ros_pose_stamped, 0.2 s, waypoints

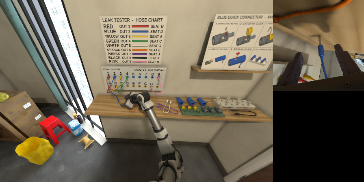R 827 64 907, 56 62 -55, -83 43 -37, 60. Base. Camera 259 -5 1364, 84 -5 -54, -6 -100 0
pose: {position: {x: 0.8275, y: 0.0636, z: 0.9072}, orientation: {x: -0.528, y: 0.705, z: 0.089, w: 0.465}}
gripper: {position: 0.0603}
base: {forward: 0.0000, left: 0.0000, turn_left: 0.000}

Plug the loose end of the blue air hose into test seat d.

pose: {position: {x: 0.8302, y: 0.0648, z: 0.9072}, orientation: {x: -0.527, y: 0.705, z: 0.088, w: 0.467}}
base: {forward: 0.0002, left: 0.0000, turn_left: 0.000}
